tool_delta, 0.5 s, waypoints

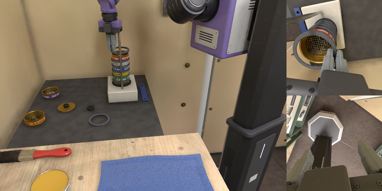R 312 213 1107, 0 100 0, 66 0 75, 94. L -146 319 1019, 0 100 0, -98 0 22, 7. Base. Camera 1339, 0 49 87, 100 1 0

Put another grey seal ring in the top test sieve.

R500500500 L499501512500500500499 B500500500
